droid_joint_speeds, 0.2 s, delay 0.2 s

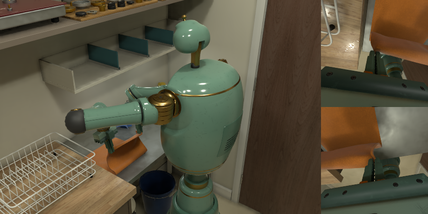R joints 57 5 -70 96 115 -132 -50, 334 44 999, -20 7 -98, 0 -100 -7, 4. L joints 97 59 -118 120 117 -83 -99, 331 257 999, -21 -8 -98, 0 -100 8, 2. Torso joints 434. Base. Camera -634 1103 1919, 54 -69 -48, -79 -61 -1

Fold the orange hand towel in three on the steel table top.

[-0.06, 0.02, -0.06, 0.24, 0.03, -0.05, 0.25, 0.95, 0.03, 0.13, -0.04, 0.26, -0.09, -0.02, 0.15, 1.00, 0.001, 0.000, 0.000, 0.00]
